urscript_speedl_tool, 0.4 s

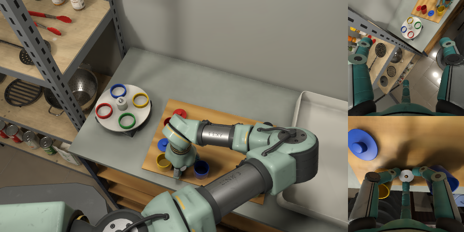R -2 919 365, 0 100 0, 69 0 -72, 29, tips 0 -22 146, 21 12 146, -19 11 146. L -461 521 381, 48 73 48, 64 8 -76, 142, tips 0 82 147, 71 -41 147, -71 -41 147. Base. Camera 1784, -2 86 52, 100 3 0

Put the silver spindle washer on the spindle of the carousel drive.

speedl(in_tool([-0.001, -0.033, -0.130, 0.00, 0.00, 0.00]), a=5) # right
rq_move(230) # right
set_thumb([0.000, 0.000, 0.000]) # right
set_index([0.000, 0.000, 0.000]) # right
set_middle([-0.006, 0.003, 0.000]) # right
speedl(in_tool([0.000, 0.001, 0.000, 0.00, 0.00, 0.00]), a=5) # left
rq_move(0) # left
set_thumb([0.000, 0.000, 0.000]) # left
set_index([0.000, 0.000, 0.000]) # left
set_middle([0.000, 0.000, 0.000]) # left
set_base([0.000, 0.000, 0.000])
